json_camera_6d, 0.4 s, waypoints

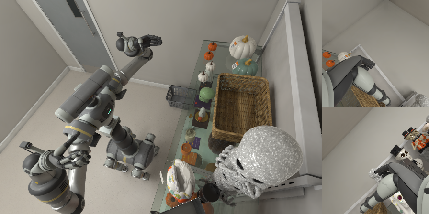R -247 111 486, 74 -66 13, 52 44 -73, 81, tips 13 -10 103, 18 89 104, 3 89 105, -11 90 102, -24 88 86. L -46 -304 774, 52 59 -62, -80 59 -11, 81, tips 13 10 103, 18 -89 104, 3 -89 105, -11 -90 102, -24 -87 86. Camera 799, -11 -53 -84
{"right": {"position": [-0.247, 0.111, 0.486], "rotation": [-0.424, -0.611, -0.669, 0.521, 0.440, -0.732], "gripper": 0.081, "thumb": [0.013, -0.010, 0.103], "index": [0.018, 0.089, 0.104], "middle": [0.003, 0.089, 0.105], "ring": [-0.011, 0.090, 0.102], "little": [-0.024, 0.088, 0.086]}, "left": {"position": [-0.046, -0.304, 0.774], "rotation": [-0.298, -0.558, -0.775, -0.801, 0.587, -0.114], "gripper": 0.081, "thumb": [0.013, 0.010, 0.103], "index": [0.018, -0.089, 0.104], "middle": [0.003, -0.089, 0.105], "ring": [-0.011, -0.090, 0.102], "little": [-0.024, -0.087, 0.086]}}

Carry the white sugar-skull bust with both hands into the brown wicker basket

{"right": {"position": [-0.173, 0.150, 0.525], "rotation": [-0.268, -0.582, -0.768, 0.512, 0.589, -0.625], "gripper": 0.081, "thumb": [0.013, -0.010, 0.103], "index": [0.018, 0.089, 0.104], "middle": [0.003, 0.089, 0.105], "ring": [-0.011, 0.090, 0.102], "little": [-0.024, 0.088, 0.086]}, "left": {"position": [-0.016, -0.162, 0.707], "rotation": [-0.116, -0.508, -0.854, -0.980, 0.198, 0.015], "gripper": 0.080, "thumb": [0.013, 0.007, 0.104], "index": [0.018, -0.085, 0.105], "middle": [0.003, -0.086, 0.105], "ring": [-0.010, -0.086, 0.102], "little": [-0.024, -0.085, 0.087]}}
